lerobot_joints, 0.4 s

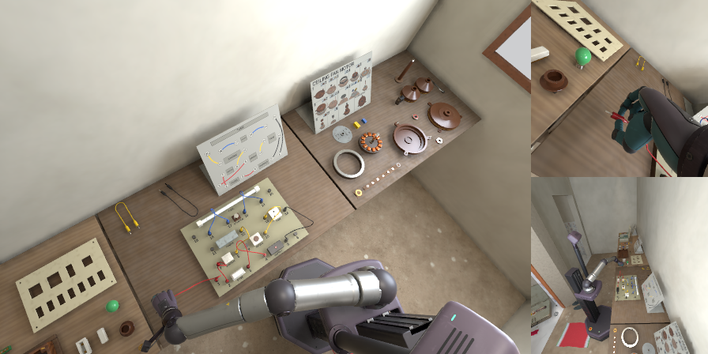R joints -77 76 17 39 -58 55 88, 238 723 84, -2 5 -100, 93 38 0, 0, tips 17 35 106, 19 56 108, 7 45 63, -10 43 56, -22 41 51. Torso joints 731. Base. Camera 162 458 1323, 35 -21 -91, -32 -94 9
{"j1.pos": -77.4, "j2.pos": 76.1, "j3.pos": 16.6, "j4.pos": 38.8, "j5.pos": -58.4, "j6.pos": 54.9, "j7.pos": 88.1, "grip.pos": 0, "thumb_x.pos": 17.5, "thumb_y.pos": 35.5, "thumb_z.pos": 106.2, "index_x.pos": 19.0, "index_y.pos": 56.4, "index_z.pos": 107.6, "middle_x.pos": 6.8, "middle_y.pos": 44.9, "middle_z.pos": 63.2, "ring_x.pos": -10.3, "ring_y.pos": 42.7, "ring_z.pos": 56.5, "little_x.pos": -21.8, "little_y.pos": 41.5, "little_z.pos": 50.9, "t1.pos": 730.8, "forward.pos": 0.0, "left.pos": 0.0, "turn_left.pos": 0.0}

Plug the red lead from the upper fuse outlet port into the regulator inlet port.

{"j1.pos": -76.5, "j2.pos": 76.9, "j3.pos": 13.4, "j4.pos": 48.1, "j5.pos": -61.9, "j6.pos": 45.8, "j7.pos": 95.6, "grip.pos": 0, "thumb_x.pos": 18.6, "thumb_y.pos": 44.8, "thumb_z.pos": 102.1, "index_x.pos": 20.5, "index_y.pos": 47.9, "index_z.pos": 102.9, "middle_x.pos": 6.8, "middle_y.pos": 44.9, "middle_z.pos": 63.1, "ring_x.pos": -10.4, "ring_y.pos": 42.8, "ring_z.pos": 56.3, "little_x.pos": -21.4, "little_y.pos": 41.5, "little_z.pos": 50.8, "t1.pos": 731.1, "forward.pos": 0.0, "left.pos": 0.0, "turn_left.pos": 0.0}
